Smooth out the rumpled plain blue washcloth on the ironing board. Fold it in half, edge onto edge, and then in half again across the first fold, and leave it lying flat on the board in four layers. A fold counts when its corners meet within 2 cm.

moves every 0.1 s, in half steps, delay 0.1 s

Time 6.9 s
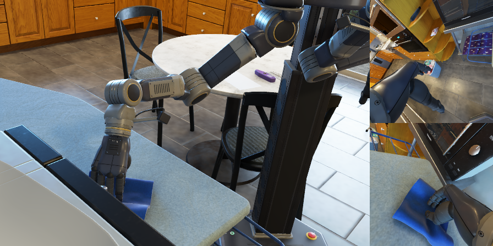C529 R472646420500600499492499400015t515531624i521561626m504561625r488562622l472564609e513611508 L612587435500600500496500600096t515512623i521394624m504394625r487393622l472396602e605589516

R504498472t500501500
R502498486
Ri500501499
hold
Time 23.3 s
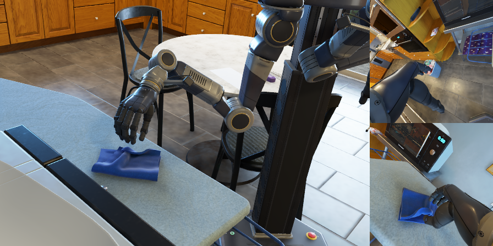C529 R478634467490594468453467418041t515519624i521574625m504574625r487575622l472577609e554638519 L612587435500600500496500600096t515512623i521394624m504394625r487393622l472396602e605589516

R501500494507534492500
R501500494507536492500
R500500497505536494500
R500500497505534494500
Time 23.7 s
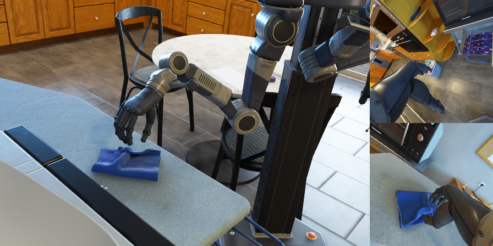C529 R477634466488596476431474433041t515519624i521574625m504574625r487575622l472577609e558638518 L612587435500600500496500600096t515512623i521394624m504394625r487393622l472396602e605589516

R502500496507534492500
R501498494507536492500e489498498
R501498494506536491500
R500500497506536491500
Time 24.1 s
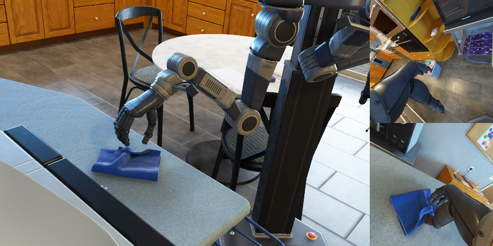C529 R477635465489598484413482453041t515519624i521574625m504574625r487575622l472577609e556638517 L612587435500600500496500600096t515512623i521394624m504394625r487393622l472396602e605589516

R499500496507534492500
R499500496507534492500
R499498496507536492500
R502498496508536491500
